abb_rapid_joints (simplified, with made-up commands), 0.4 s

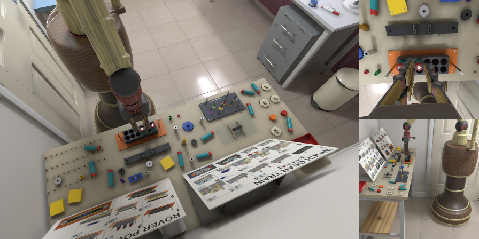R joints 3 20 37 85 0 37 9, 607 -34 92, 0 0 -100, -21 -98 0, 23. Torso joints 250. Base. Camera 963 -107 774, -38 28 -88, 57 82 2
MoveAbsJ [3.5,20.2,37.3,85.2,0.1,36.9,8.8], v10, fine, tool0;
g_MoveTo 23.4;
Set_torso [249.7];
Set_base [0.0,0.0,0.0];

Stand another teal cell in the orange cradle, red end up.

MoveAbsJ [3.6,19.6,37.0,85.5,0.1,37.6,8.7], v10, fine, tool0;
